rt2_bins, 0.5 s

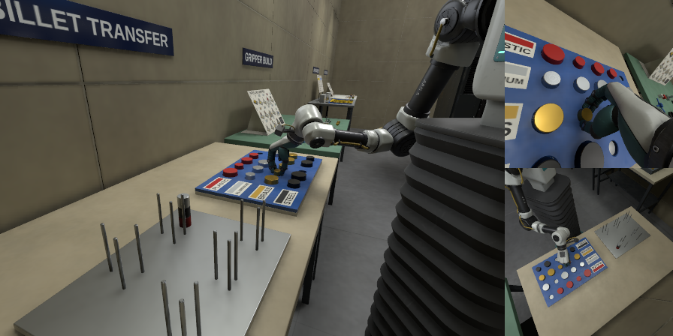R 371 -425 25, 0 0 -100, 46 -89 0, 20, tips 15 27 124, 24 62 126, 6 62 125, -10 43 56, -22 42 51. Base. Camera 613 395 339, -17 -93 -34, -99 17 3

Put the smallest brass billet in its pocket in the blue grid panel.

0 128 128 129 128 128 128 181 126 104 134 130 143 132 128 141 132 128 128 128 128 128 128 128 128 128
